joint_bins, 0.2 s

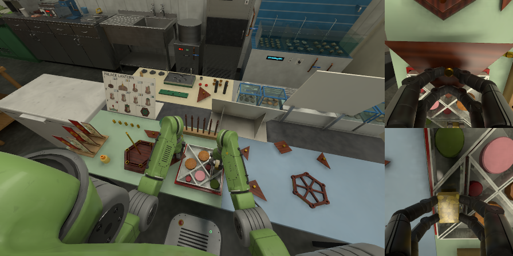R joints -21 -10 43 73 131 133 62, 452 -54 908, 1 0 -100, -1 100 0, 32, tips 18 -24 146, 18 24 146, -18 24 145, -18 -24 145. L joints -3 -35 74 69 128 138 -49, 423 180 965, 0 0 -100, 100 0 0, 9, tips 18 12 146, 18 -13 146, -18 -5 145, -18 5 145. Torso joints 815. Base. Camera 105 18 1654, 59 15 -79, 24 -97 0

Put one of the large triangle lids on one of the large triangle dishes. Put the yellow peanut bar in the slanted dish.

128 128 127 128 128 127 129 33 128 128 128 128 129 128 128 128 128 128 127 129 128 128 128 128 128 128 128 0 128 128 128 128 128 128 128 128 128 128 128 128 128 128 128 128
